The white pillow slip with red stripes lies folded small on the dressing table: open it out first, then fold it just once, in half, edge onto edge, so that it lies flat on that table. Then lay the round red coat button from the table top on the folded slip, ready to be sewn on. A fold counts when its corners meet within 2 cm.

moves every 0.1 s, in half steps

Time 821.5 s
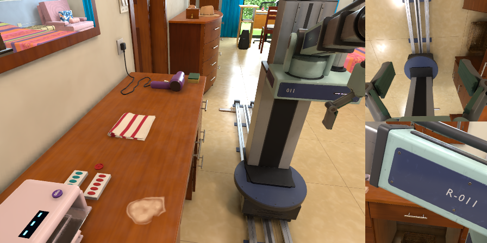C531 R594565352500600500401500515096e601515376

hold
hold
hold
hold
R497500502
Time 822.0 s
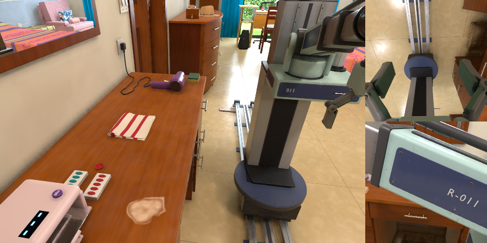C531 R594565353500600500401500515096e601515376

R482502513500508500500
R463504527500516500495
R431508549500530500500
R408510565500540500491
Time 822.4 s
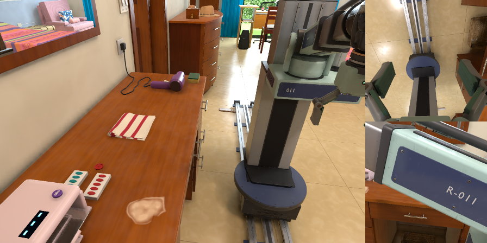C531 R587565357500600500403500524096e597515379

R390512576500546500500
R382512583500550500488
R380514584500550500500
R379514585501550502496
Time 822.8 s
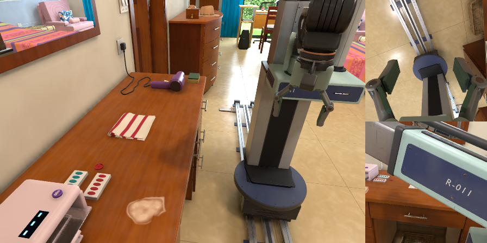C531 R569568370501600499413501549081e582517390

R380514584501550502500
R380512584501550502496
R380512584501552502500
R379512585501552502497
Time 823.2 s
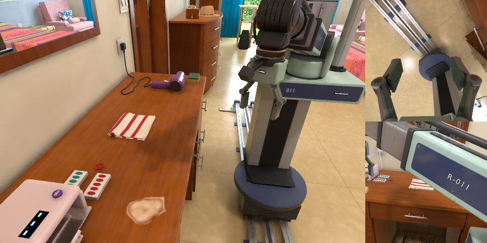C531 R550570383500600500430500571073e566519401

R380512584501552502500
R380512584500550500497
R380512584500550500500
R380514584500550500496
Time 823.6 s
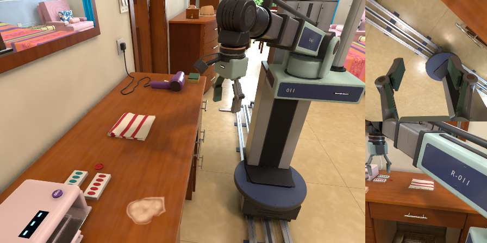C531 R531572396501600499452501588066e550521412

R382514583501550502500
R387514580501550502496
R397514574501550502500
R406516569501550502500
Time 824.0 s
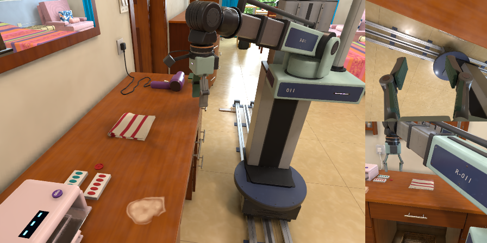C531 R513574409500600499478501598061e534522422

R409522569501544502500
R406530576501534502500
R401538583500526500500
R400546589500522500500
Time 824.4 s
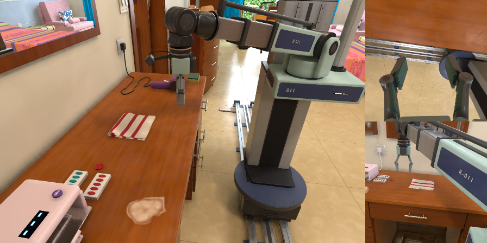C531 R498579420500600499497501600061e521526431

R401554591500522500500
R403560591503522501500
R412558586501520502500
R425552576501518502500
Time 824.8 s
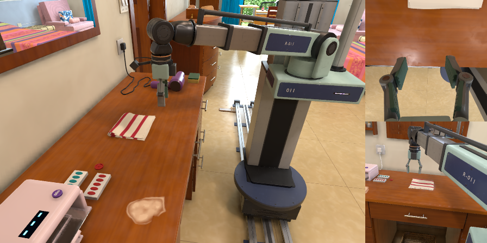C531 R483588434500600500509500600061e507533443

R444540558500514500500
R461528540
R477516523
R490508511501502502500
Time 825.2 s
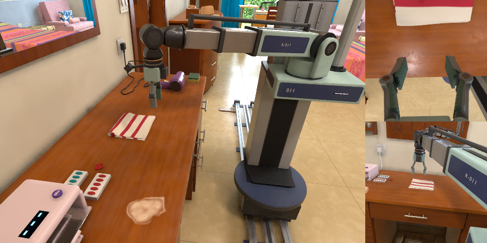C531 R476592441501600500514500599061e500538449

hold
hold
R500500500
hold
R492506502500504500500
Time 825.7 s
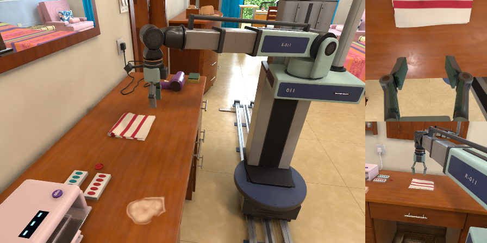C531 R476592441500600500514500599061e500538449

R481516504500512500500
R462532511500522500500
R444550515500534500500
R428564520500542500500
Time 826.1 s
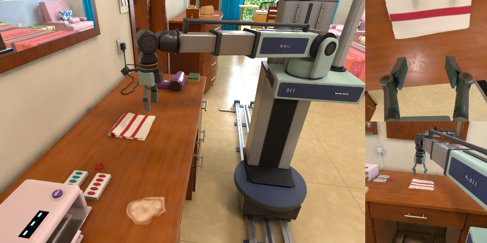C531 R470598443500600500526500596061e495541450

R420572523500548500500
R422574522500546500500
R429574522500544500500
R445576517500534500500
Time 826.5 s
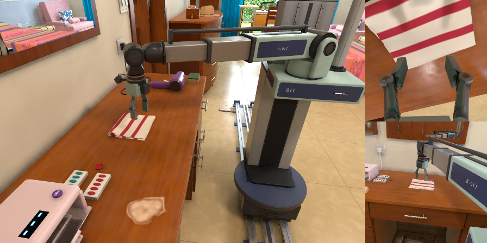C531 R458609446500600500549500587061e483551453

R467578511
R484574505
R495560503
R498542501
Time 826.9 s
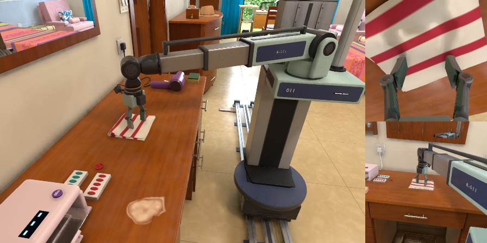C531 R455620447500600500555500584061e479561454

R500522500
hold
hold
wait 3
R498504501500494500500
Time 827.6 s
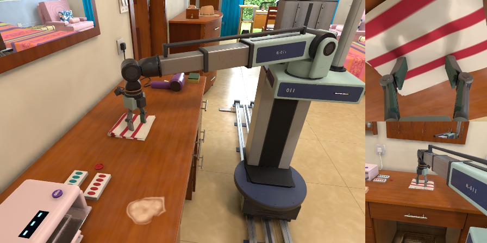C531 R455622447500600500555500584061e479564454

R494504506500484500500
R490504511500472500500
R484504517500462500500
R482504520498454501500
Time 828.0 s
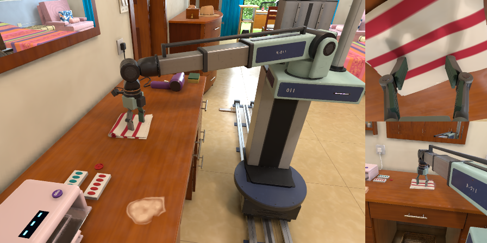C531 R454622448500600500542500591061e478564455

R480504521498450501500
R480504521498448501500
R479504520500448500500
R479504520500448500500
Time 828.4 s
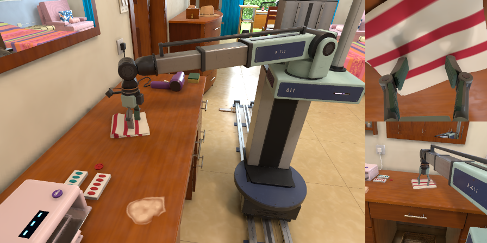C531 R451622452500600500516500599061e475564458

R479504520500448500497
R480504521500448500508
R480504521500448500500
R480504521500448500500
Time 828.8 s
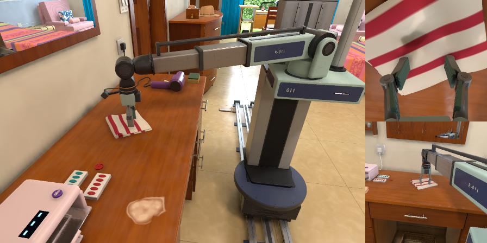C531 R448622455500600500488500599059e472564460

R480504521500448500500
R480504521500450500500
R479504520500450500500
R479504520500448500500
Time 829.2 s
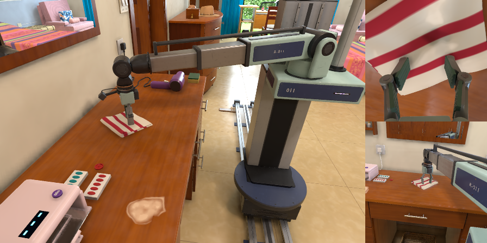C531 R445622458501600500462500593059e469564463

R479504520500448500500
R480504521500448500500
R480504521500448500500
R480504521500448500500
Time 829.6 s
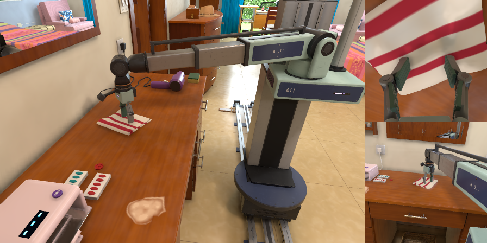C531 R442622461501600500438500579059e466564465

R480506521498448501500
R480506521498448501500
R480504521500448500500
R480504521501448502500
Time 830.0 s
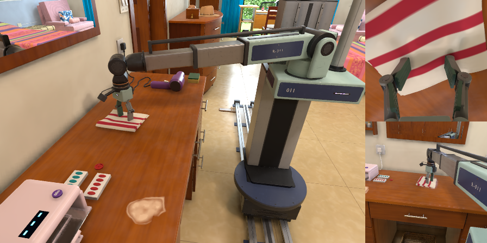C531 R439622464500600499421501561058e464564468

R479506520501448502500
R480506521501448502500
R479506520500448500500
R480506521500448500500
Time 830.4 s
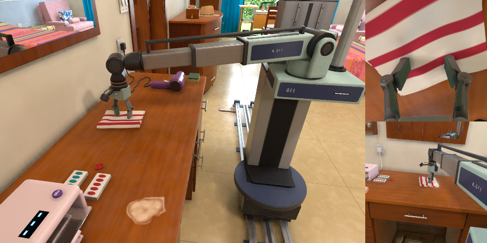C531 R436622467500600500406500534059e461564471

R480506521500450500500
R480506521500450500500
R479504522500448500500
R479504522500448500500
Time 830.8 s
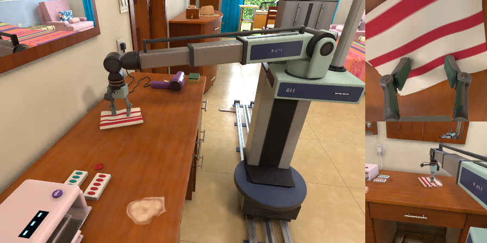C531 R433622470500600500400500507058e458564474

R479506522501448502500
R479506520501448502500
R479504520501448502500
R479504520500448500500
